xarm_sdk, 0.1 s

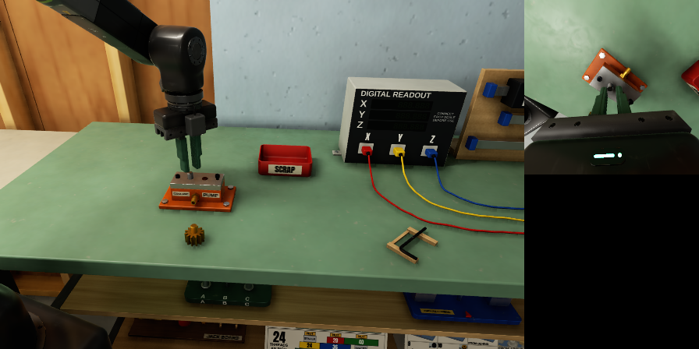R 466 -102 85, -1 0 -100, 87 -49 0, 16. Camera -69 -455 415, 82 30 -49, 35 -94 2
arm.set_servo_cartesian([465.7, -102.1, 85.3, -179.7, 0.3, 60.7])
arm.set_gripper_position(120)

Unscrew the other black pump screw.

arm.set_servo_cartesian([462.6, -93.8, 86.1, -179.7, 0.3, 52.7])
